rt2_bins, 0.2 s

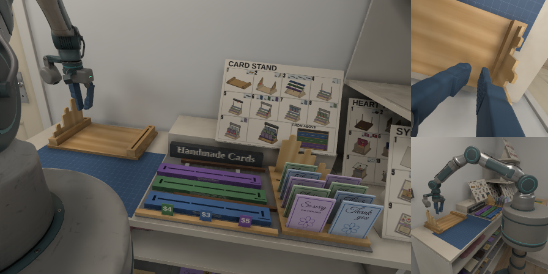R 733 39 139, 7 -2 -100, 37 93 0, 16. Base. Camera -216 -193 478, 86 -25 -45, -24 -97 8

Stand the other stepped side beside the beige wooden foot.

0 142 98 118 125 119 128 210 128 128 128
